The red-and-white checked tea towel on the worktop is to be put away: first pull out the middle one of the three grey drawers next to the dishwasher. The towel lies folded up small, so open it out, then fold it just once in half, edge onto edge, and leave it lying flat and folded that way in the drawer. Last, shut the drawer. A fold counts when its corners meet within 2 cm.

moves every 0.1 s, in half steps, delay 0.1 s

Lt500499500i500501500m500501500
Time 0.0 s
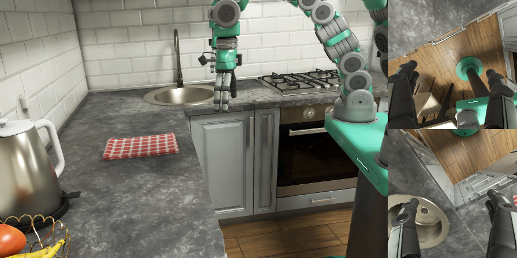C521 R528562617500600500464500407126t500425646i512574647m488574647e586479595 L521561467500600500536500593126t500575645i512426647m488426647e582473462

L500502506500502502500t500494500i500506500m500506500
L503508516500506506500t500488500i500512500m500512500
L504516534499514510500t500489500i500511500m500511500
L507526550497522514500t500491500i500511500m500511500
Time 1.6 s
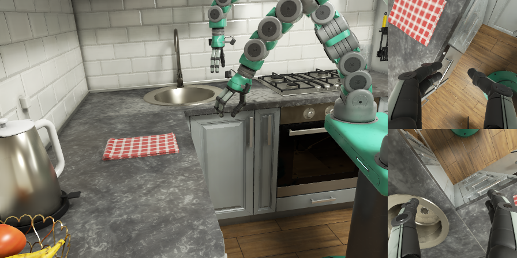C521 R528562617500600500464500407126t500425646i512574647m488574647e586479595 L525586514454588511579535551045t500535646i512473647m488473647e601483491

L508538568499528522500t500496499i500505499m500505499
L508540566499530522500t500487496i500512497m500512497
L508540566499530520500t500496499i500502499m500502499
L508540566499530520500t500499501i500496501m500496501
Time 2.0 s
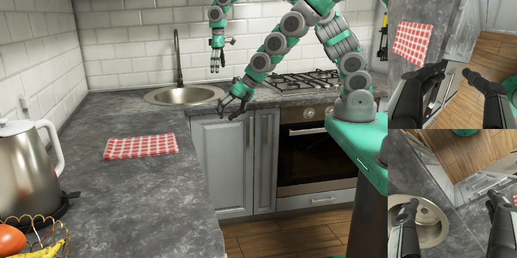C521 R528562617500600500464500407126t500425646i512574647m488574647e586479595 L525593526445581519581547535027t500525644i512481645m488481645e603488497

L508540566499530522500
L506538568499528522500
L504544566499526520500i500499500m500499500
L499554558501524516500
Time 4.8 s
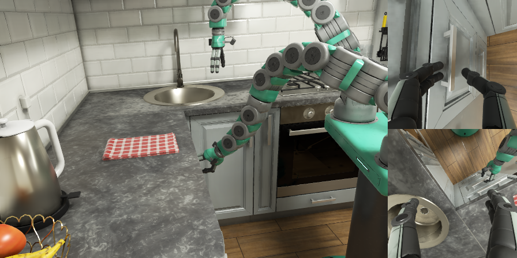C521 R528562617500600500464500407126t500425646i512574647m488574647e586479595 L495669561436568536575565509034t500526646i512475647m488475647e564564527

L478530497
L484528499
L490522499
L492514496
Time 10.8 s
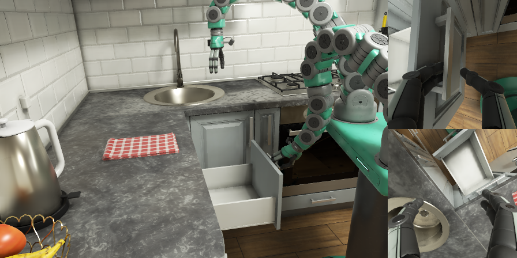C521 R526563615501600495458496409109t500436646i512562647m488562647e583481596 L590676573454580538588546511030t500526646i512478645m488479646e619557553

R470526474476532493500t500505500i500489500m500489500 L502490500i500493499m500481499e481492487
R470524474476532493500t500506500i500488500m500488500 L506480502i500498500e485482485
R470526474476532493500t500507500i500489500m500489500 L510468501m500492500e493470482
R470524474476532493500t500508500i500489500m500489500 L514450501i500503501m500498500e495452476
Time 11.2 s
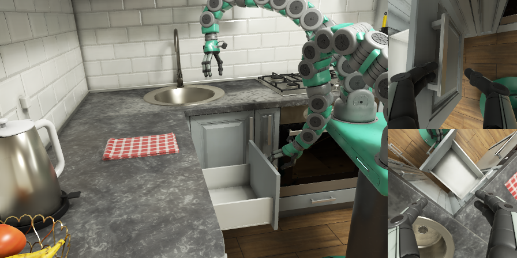C521 R521568609504597478438485423088t500444646i512549647m488549647e576489602 L591674573454580538588546511053t500532646i512465645m488458645e615555550

R472524474476532493500t500508500i500488500m500488500 L516436501i500503501m500508501e498436468
R472524474476532493500t500509500i500488500m500488500 L506428500502496498500i500503501m500513501e494430462
R472526474476532493500t500509500i500489500m500489500 L492424496502490500500m500512501e496426462
R472524474476534493500t500509500i500495500m500495500 L469428486504482500500e494432464
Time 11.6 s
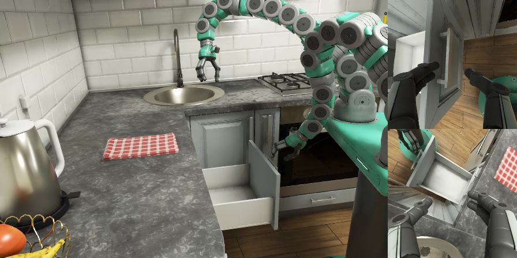C521 R514573603501592460421477444064t500454646i512535647m488535647e571498608 L594661573454580538588545513050t500532646i512468646m488461646e615543544

R472522474476534495500t500510500i500496500m500496500 L449434477506472500500m500504500e486440465
R472524474478532495500t500512500 L434442468508464500500e478448463
R473526476478532493500t500502499i500496499m500496499 L430444466508460500500e476452463
R470524474476532493500t500501500i500499500m500499500 L426444464508460500500e476452465
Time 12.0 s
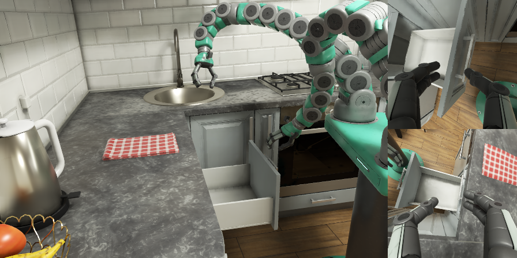C521 R507579596493582444408474472044t500468646i512528647m488528647e569507613 L582645567446579531583543534046t500532646i512469646m488469647e610527533

R472524474476534493500t500503500 L426446464508460500500e476456467
R474526471476534493500i500501500m500501500 L426446464508460500500
R474526471476532493500 L426444466508460500500
R472526474478532493500 L426446464508460500500
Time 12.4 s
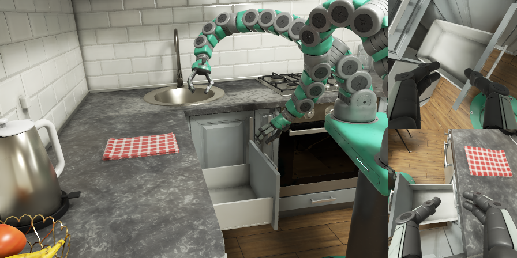C521 R502583591484573434403476497041t500470646i512528647m488528647e569513616 L568635560440578520572540557046t500532646i512469646m488469647e606520527

R474524473478532493500 L426446462508460500500
R474524471476534495500 L426444464508460502500
R474524471476534495500 L424444464508458502500
R474524473476534493500 L426444466508460500500
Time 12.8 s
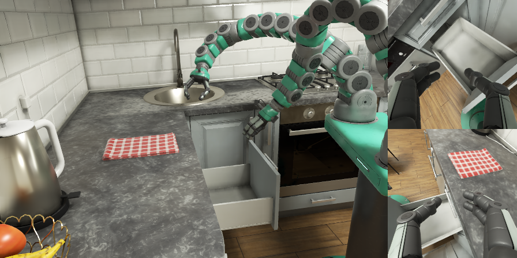C521 R495589584469561427405484527040t500471646i512528647m488528647e572520618 L550621550437577505549535580046t500532646i512469646m488469647e597510517

R474524471478532493500 L426444466508460500500
R474522473480530495500 L426450462508460502500
R479520475482526495500 L426456462508460502500
R483514485486520497500 L425466458508460500500
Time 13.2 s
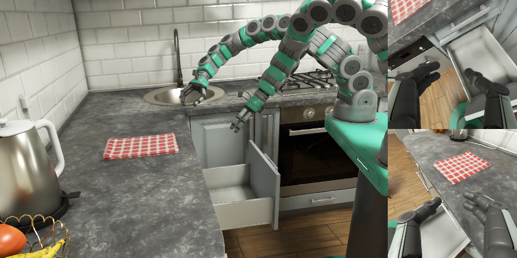C521 R489594578455550426413496550040t500471646i512528647m488528647e574526618 L534610542438578491523528593046t500532646i512469646m488469647e588507508

R491506490492512498500 L425474456508460502500
R496504494496506498500 L427480456506460502500
R500502498 L427480456506460502500
L429482456508460502500
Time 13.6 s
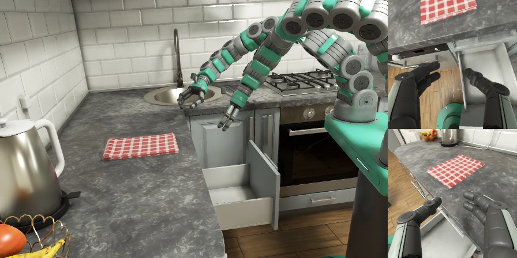C521 R487595576450547427418500557040t500471646i512528647m488528647e575528618 L521605533443579480498523597046t500532646i512469646m488469647e581508504

L427480454508460502500
L427480454508460502500
L425480456506460502500
L427482456506462502500
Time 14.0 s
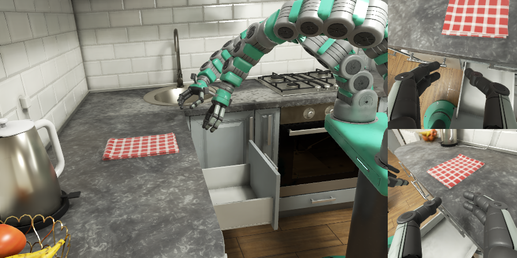C521 R487595576450547427418500557040t500471646i512528647m488528647e575528618 L504600521453582468466516592046t500532646i512469646m488469647e572511504

L427482456506462504500e470516534
L426490462504466504500e466524544
L426500472502472502500e463536550
L431510480502480502500e458542544
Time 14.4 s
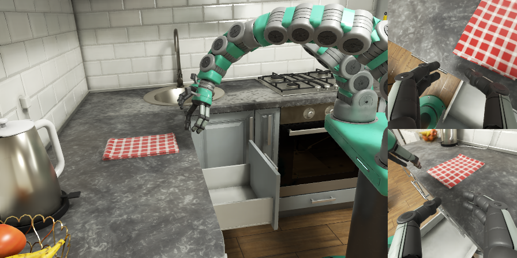C521 R488595576450547427418500557040t500471646i512528647m488528647e575528618 L489598512463584461442512581046t500532646i512469646m488469647e565516512

L433518490502488504500
L436522494500490504500
L438522496500492502500
L450520495500494502500
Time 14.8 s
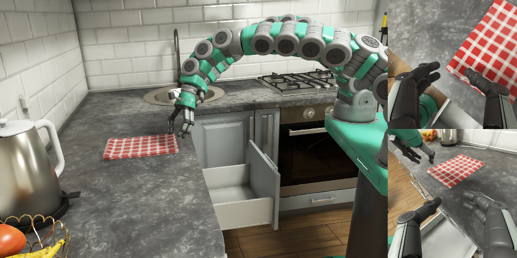C521 R488595576450547427418500557040t500471646i512528647m488528647e575528618 L477600509466585459435510575046t500532646i512469646m488469647e558525518

L466514498500496502500
L480506499
hold
hold
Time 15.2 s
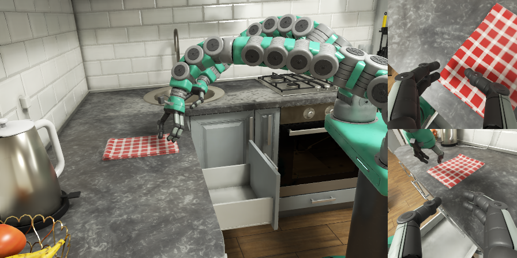C521 R487595576450547427418500557040t500471646i512528647m488528647e575528618 L469604508468585458432510573046t500532646i512469646m488469647e552534522

hold
L502504498
L502510496
L504520492500500498500
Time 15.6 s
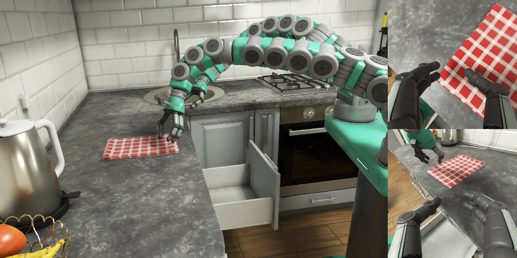C521 R487595576450547427418500557040t500471646i512528647m488528647e575528618 L469604508468585458432510573046t500532646i512469646m488469647e552534522

L505526488498500498500
L505528488498500498500
L504524492
L502520494
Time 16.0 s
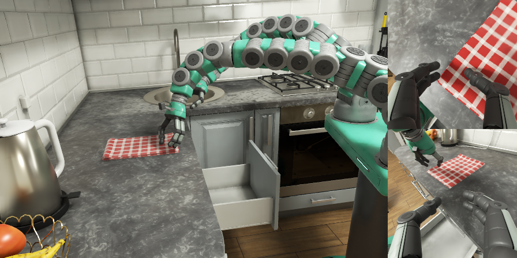C521 R487595576450547427418500557040t500471646i512528647m488528647e575528618 L470609506469585457432512573046t500532646i512469646m488469647e551536520

L502514496
L500510498
L500506500
hold
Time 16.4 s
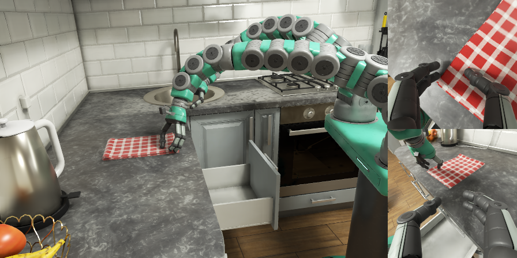C521 R487595576450547427418500557040t500471646i512528647m488528647e575528618 L470612505469585457432512573046t500532645i512469646m488469647e551537520

L500502500500500498500
hold
Lt500501500
Lt500498500i500502500m500503500
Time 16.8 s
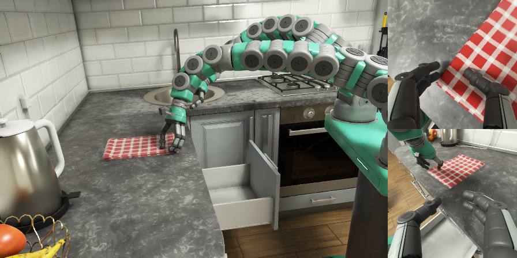C521 R487595576450547427418500557040t500471646i512528647m488528647e575528618 L470613505469585457432512573045t500531645i512469646m488469647e551537520

L498500502498502498500t500492500i500508500m500508500
L496500504498504498500t500488500i500511500m500512500
L494502504498506498500t500489500i500511500m500511500
L494500504498506496500t500497499i500502500m500503499
L494500504498506496500t500493498i500505499m500506498
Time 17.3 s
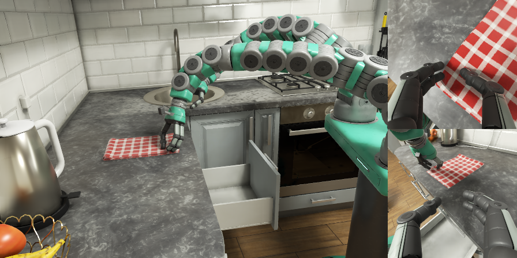C521 R487595576450547427418500557040t500471646i512528647m488528647e575528618 L469613506469585457434514574025t500521645i512479646m488479647e550538520

L494500504498506498500t500489497i500508498m500509498
L494500504498506498500t500490497m500509498
L494498504498508496500t500493498i500506499
L494498504498508496500i500504499m500504499
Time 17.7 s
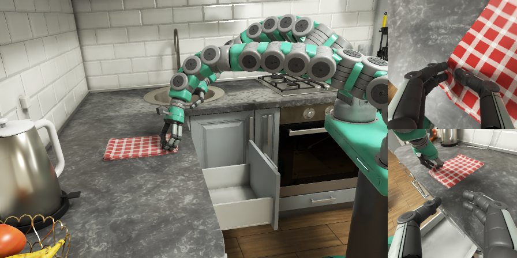C521 R487595576450547427418500557040t500471646i512528647m488528647e575528618 L468613507469585457438517577009t500512643i512486645m488486645e549538521

L494500502498506496500t500500501i500501500m500502500
L498500502498504498500t500502502i500499501m500500501
Lt500503502m500499501
L500500500m500499501
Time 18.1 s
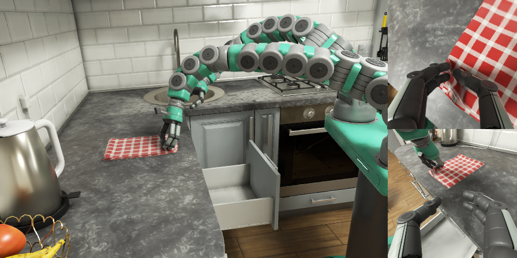C521 R487595576450547427418500557040t500471646i512528647m488528647e575528618 L467613507469585457442519579005t500510643i512488645m488489645e548539521

Lt500502501i500499501
Lt500502501i500499501m500499501
Lt500506501i500495501m500495501
L502500498t500513501i500488501m500488501
L506500496502496502500t500517501i500484501m500483501
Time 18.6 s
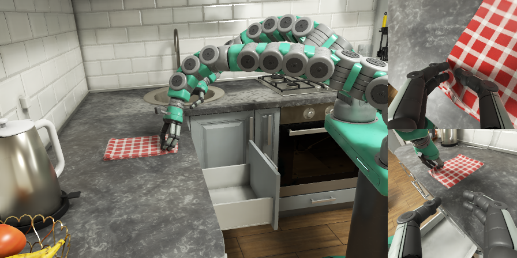C521 R487595576450547427418500557040t500471646i512528647m488528647e575528618 L467613507469585457442519579011t500514645i512485646m488486646e548539521

L506500496504492504500t500515500i500487500m500486500
L506500496502492504500t500513500e508504502
L506502496502492504500t500510500e508506504
L506502498502492504500
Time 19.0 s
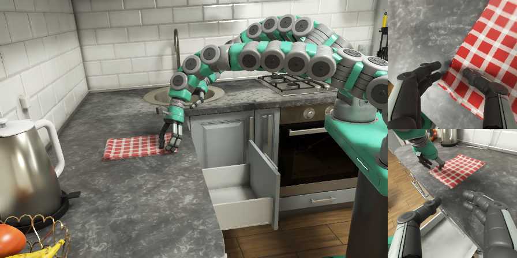C521 R487595576450547427418500557040t500471646i512528647m488528647e575528618 L468612506469585457438517577043t500530645i512470647m488470647e549538521

L506502496502494502500t500505501
L506502496502496502500
L506502496500496502500
L506502494500494502500t500501501
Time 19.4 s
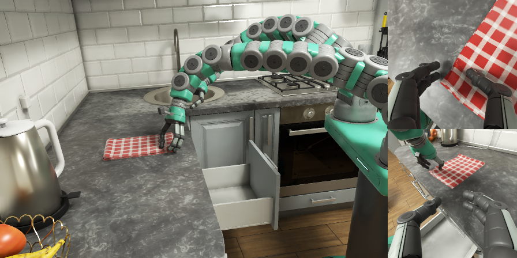C521 R487595576450547427418500557040t500471646i512528647m488528647e575528618 L469612506469585457435513575050t500536645i512469647m488469647e551537520

L506502494t500499500
L504498496500498500500t500498500
L500494500t500497500
L500492500t500497500
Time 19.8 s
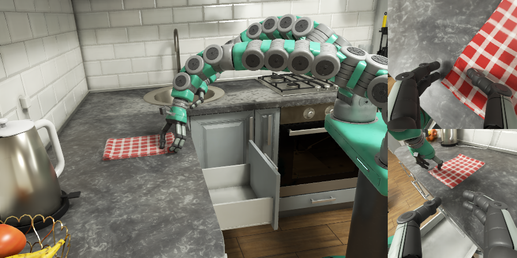C521 R487595576450547427418500557040t500471646i512528647m488528647e575528618 L470612505469585457432512573050t500536646i512469647m488469647e551537520

L500490500t500497500
hold
hold
hold
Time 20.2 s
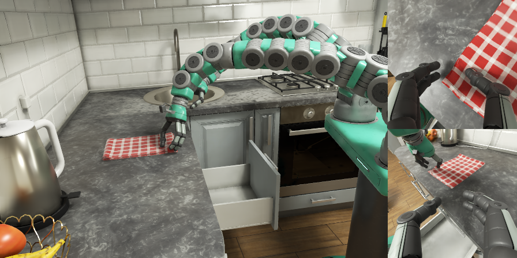C521 R487595576450547427418500557040t500471646i512528647m488528647e575528618 L470610505469585457432512573047t500533646i512469647m488469647e551536520

L504500498
L510500495
L516500495
L518502495
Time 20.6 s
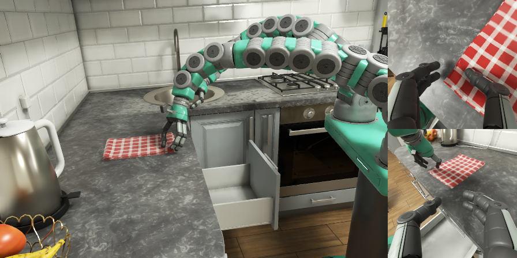C521 R487595576450547427418500557040t500471646i512528647m488528647e575528618 L472611504469585457432512573047t500533646i512469647m488469647e552535519

L516506497502500500500
L510508497
hold
L498500500
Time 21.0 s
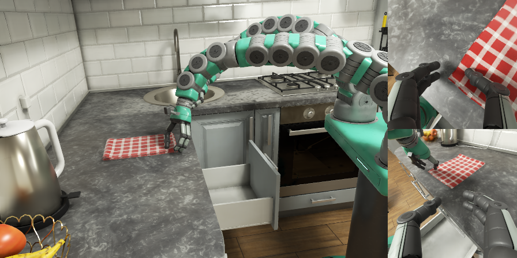C521 R487595576450547427418500557040t500471646i512528647m488528647e575528618 L475612503469585457432512573047t500533646i512469647m488469647e554533517

L494496502
L490492505
L482492509
L479496511
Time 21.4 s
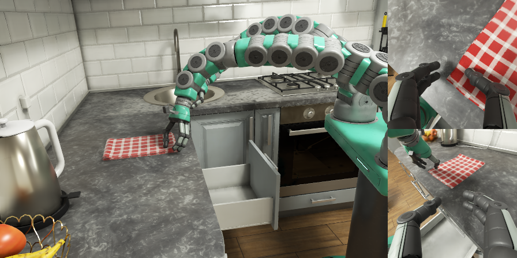C521 R487595576450547427418500557040t500471646i512528647m488528647e575528618 L473611504469585457432512573047t500533646i512469647m488469647e553533518

L483500511
L488500509
hold
hold
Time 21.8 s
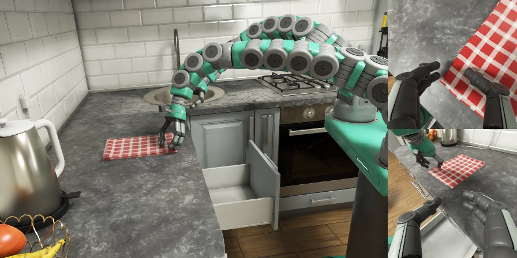C521 R487595576450547427418500557040t500471646i512528647m488528647e575528618 L470610506469585457432512573047t500533646i512469647m488469647e551536520

hold
L498502502
L498504502500500502500
L498506502
L498506502
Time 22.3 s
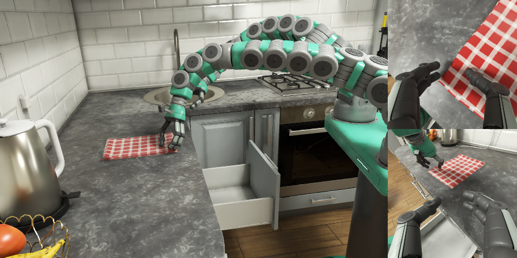C521 R487595576450547427418500557040t500471646i512528647m488528647e575528618 L469611506469585457432512573047t500533646i512469647m488469647e551537521

L500506500
L500506500
hold
hold
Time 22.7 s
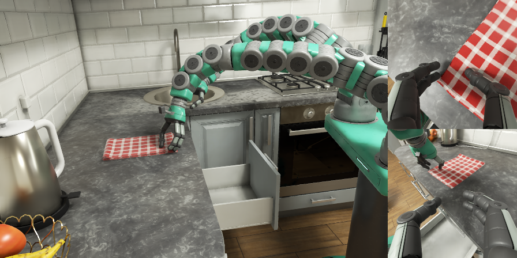C521 R487595576450547427418500557040t500471646i512528647m488528647e575528618 L469612507468585457432511573047t500533646i512469647m488469647e551538521

hold
L498500502500502498500t500494500i500505500m500505500
L494500504498504498500
L494500504498504498500t500494500i500505500m500505500
L494500506498506498500t500498500i500501500m500501500
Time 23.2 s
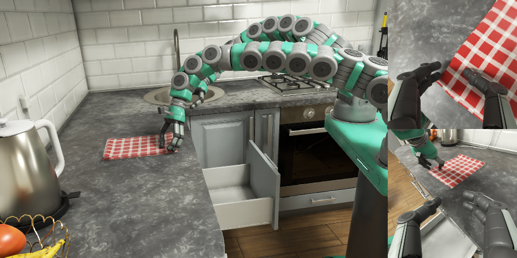C521 R487595576450547427418500557040t500471646i512528647m488528647e575528618 L468612507469585457434513574038t500528646i512473647m488473647e550538522

Lt500495498i500503499m500503499
L498500502500502498500t500498500i500502500m500502500
Lt500497500
Lt500494498i500505499m500504499
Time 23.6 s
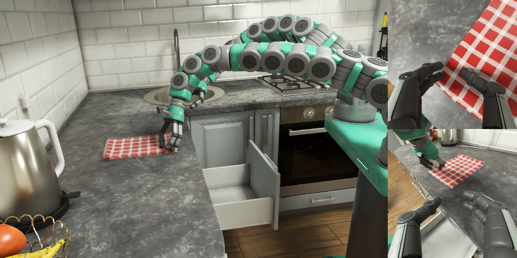C521 R487595576450547427418500557040t500471646i512528647m488528647e575528618 L468612508469585457435514575032t500524645i512475646m488475646e549539522

Lt500490497i500508498m500508498
L500500500t500502500i500500501m500500501
Lt500506502i500497501m500498501
hold
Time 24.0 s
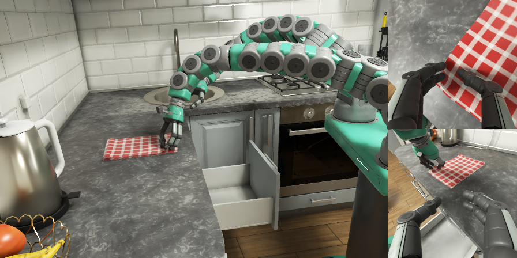C521 R487595576450547427418500557040t500471646i512528647m488528647e575528618 L468612508469585458436514575021t500518644i512480646m488480646e549539522

hold
hold
L504496506500498502500t500502500i500498500m500497500
L509490510500496502500t500506500i500494500m500494500e511500509
L508492506502496502500m500494500e510500507
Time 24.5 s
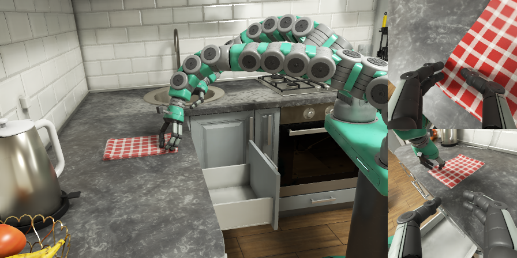C521 R487595576450547427418500557040t500471646i512528647m488528647e575528618 L468612508469585457435514575031t500525646i512476647m488476646e550538522

L506498498502494502500e506498500
Le504500500
L502502500
L500506500
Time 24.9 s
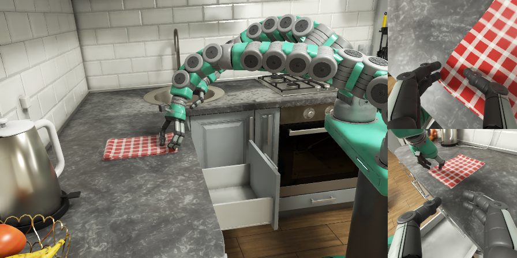C521 R487595576450547427418500557040t500471646i512528647m488528647e575528618 L469611509469585457433512573042t500530646i512471647m488471647e551538523

L500508500
L500506500
L500504500
hold
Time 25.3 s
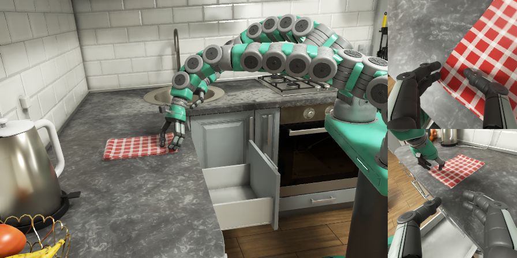C521 R487595576450547427418500557040t500471646i512528647m488528647e575528618 L469612509469585457433512573042t500530646i512471647m488471647e551539523

hold
hold
L498500502500502500500t500494500i500506500m500505500
L494500504498506498500t500489500i500511500m500511500
L494500504498506496500t500497500i500502500m500502500
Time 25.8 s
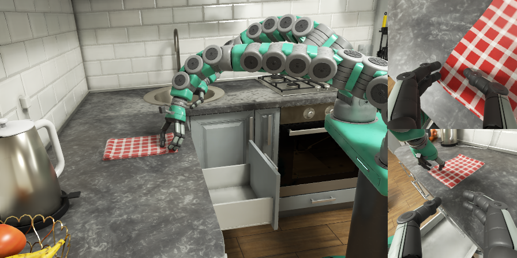C521 R487595576450547427418500557040t500471646i512528647m488528647e575528618 L469612509469585457433512573040t500529646i512472647m488471647e551539523

L494500504498506496500t500493498i500506499m500506499
L494502504498506496500t500489496i500509497m500509497
L494502504498508496500m500510498
L494500504498508496500t500493498
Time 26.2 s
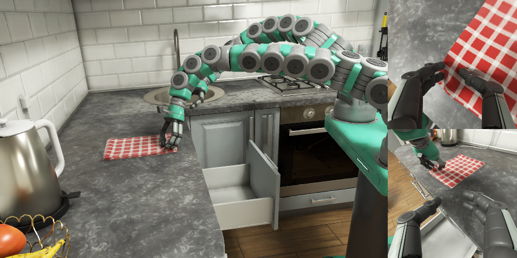C521 R487595576450547427418500557040t500471646i512528647m488528647e575528618 L468612510469585457437515576021t500519644i512481646m488480646e549540523

L496500504498506498500t500496499i500504499m500505499
L498502500498504498500t500496500i500503500
Lt500498500m500503500
Lt500500501i500501501m500501501
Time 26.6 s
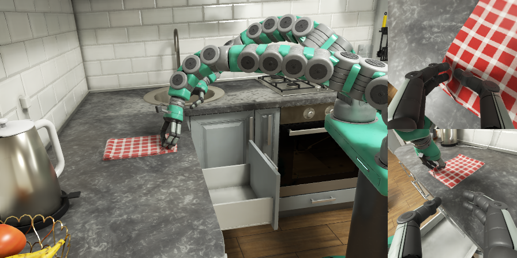C521 R487595576450547427418500557040t500471646i512528647m488528647e575528618 L467612510469585457441518579006t500510642i512488644m488487644e548540523

Lt500502501i500500501m500500501
Lt500503502i500499501m500499501
Li500499501
Lt500502502i500498501m500499501
L500500500t500502501m500499501
Lt500506501i500495501m500495501
L502502498500498502500t500513501i500488501m500488501
L506502496502496504500t500516501i500484501m500484501
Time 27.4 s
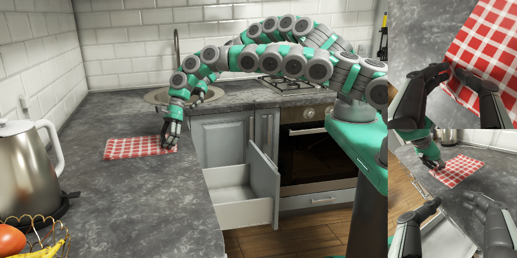C521 R487595576450547427418500557040t500471646i512528647m488528647e575528618 L467612511469585457441518579012t500515645i512485646m488486646e548540524

L506500496502494504500t500515500m500487500
L506500496502492502500t500513501
L506502496502492502500t500511501
L504502496502494504500t500509501
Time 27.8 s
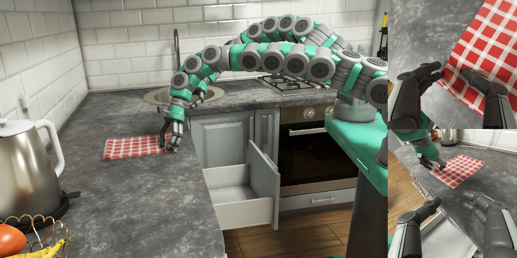C521 R487595576450547427418500557040t500471646i512528647m488528647e575528618 L468612509469585457437516576042t500529645i512470647m488470647e550539523

L504502496502494504500
L506502496502494502500
L506502496502496502500
L504502496502496500500t500503501
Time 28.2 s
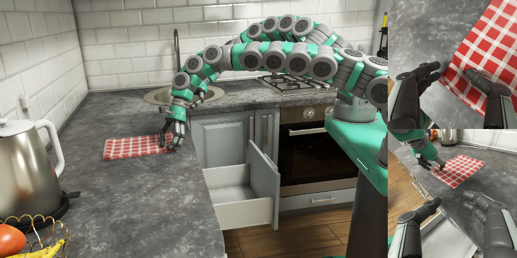C521 R487595576450547427418500557040t500471646i512528647m488528647e575528618 L470612509468585457434512574048t500535645i512469647m488469647e551538522

L502500498t500501501
L502496498
L500494498498500500500t500499500
L500490498t500498500
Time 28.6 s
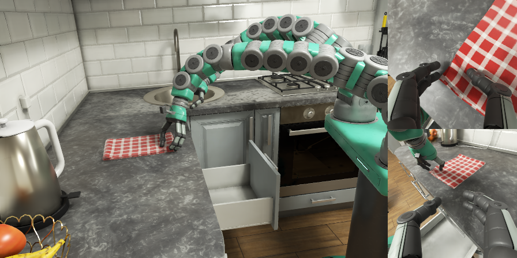C521 R487595576450547427418500557040t500471646i512528647m488528647e575528618 L470612508469585458432511573050t500537646i512469647m488469647e551537522

L500488500t500497500
Lt500497500
Lt500497500
hold
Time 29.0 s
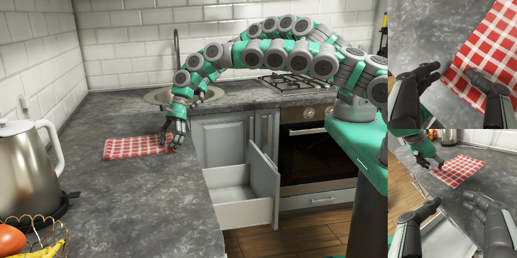C521 R487595576450547427418500557040t500471646i512528647m488528647e575528618 L470610508469585457432512573048t500534646i512469647m488469647e552536522

hold
L504498498t500496500i500503500m500503500
L508498494t500497499i500502499m500502500
L512500491t500493498i500505499m500505499
L511504489498502498500t500499500i500501500m500501500e508496494
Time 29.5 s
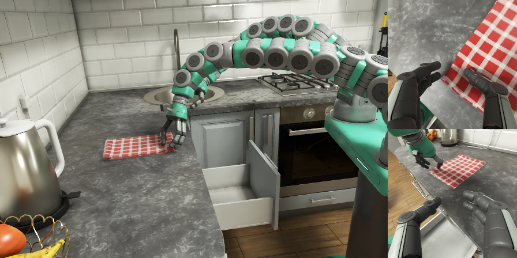C521 R487595576450547427418500557040t500471646i512528647m488528647e575528618 L471610508468585457432511573042t500530646i512471647m488471647e552535521

L510508493t500496500i500503500m500503500e504502498
L504510498500502498500t500501501i500501501m500501501e500504500
L502508500500502498500m500501500
L502506500t500501500
